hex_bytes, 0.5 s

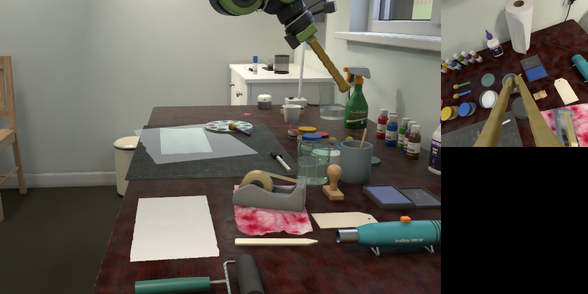R 282 145 1056, 61 79 -4, -7 0 -100, 0. Camera 386, 0 27 96, 100 0 0

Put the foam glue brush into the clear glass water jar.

7747B08207D9743933D7F
